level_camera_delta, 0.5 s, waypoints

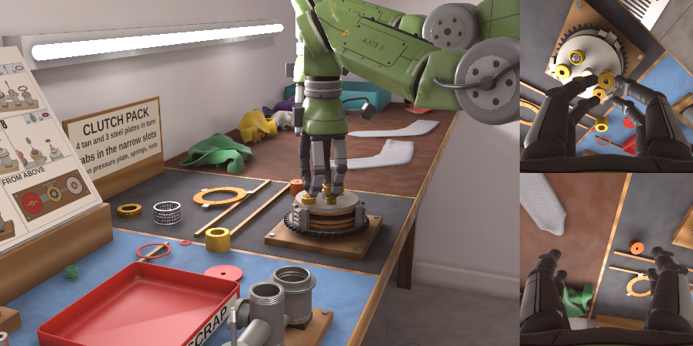R 107 250 1184, -1 100 0, -14 0 -99, 126, tips 18 -74 147, 18 74 147, -18 74 147, -18 -74 147. L 99 287 858, 0 100 0, 18 0 -98, 21, tips 18 18 147, 18 -19 147, -18 -17 146, -18 17 146. Base. Camera 391, 0 29 96, 100 1 0

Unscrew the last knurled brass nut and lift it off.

R500500500 L508500488500406500481t500481492i500526489m500521491r500479491
